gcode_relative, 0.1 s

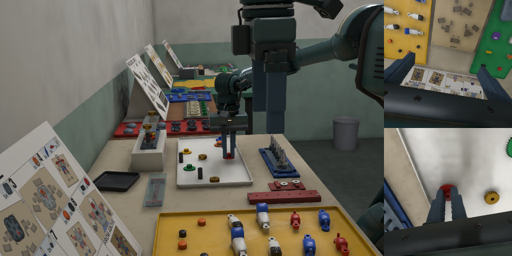R 431 -267 34, 0 0 -100, 100 3 0, 12. L 426 375 305, 0 0 -100, 0 100 0, 110. Base. Camera 514 904 429, 2 -97 -26, -100 -1 -4

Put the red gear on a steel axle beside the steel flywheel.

T1 G91 G1 X-0.5 Y0.1 Z15.1 A0.0 B0.0 C0.0 S0.1
